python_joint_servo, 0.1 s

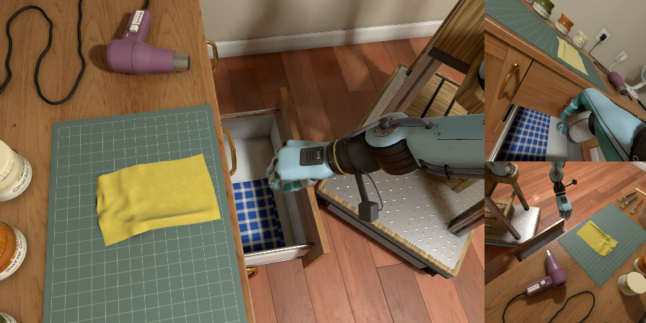R joints -26 48 -61 133 -22 -18 73, 698 -336 765, 7 -15 -99, 48 -86 16, 0, tips 15 35 124, 16 56 125, 6 43 74, -10 41 66, -21 39 60. Torso joints 481. Camera 973 -278 1425, -37 -21 -90, -57 82 5
arm.servo_j([-0.459, 0.834, -1.066, 2.316, -0.383, -0.307, 1.271])
arm.gripper.move(0.000)
arm.move_thumb(0.015, 0.035, 0.124)
arm.move_index(0.016, 0.056, 0.125)
arm.move_middle(0.006, 0.043, 0.074)
arm.move_ring(-0.010, 0.041, 0.066)
arm.move_little(-0.021, 0.039, 0.060)
torso.move(0.481)

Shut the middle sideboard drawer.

arm.servo_j([-0.520, 1.133, -1.041, 2.350, -0.124, -0.469, 1.340])
arm.move_thumb(0.015, 0.036, 0.124)
arm.move_index(0.016, 0.055, 0.125)
arm.move_middle(0.006, 0.043, 0.075)
arm.move_ring(-0.010, 0.040, 0.066)
arm.move_little(-0.020, 0.039, 0.060)
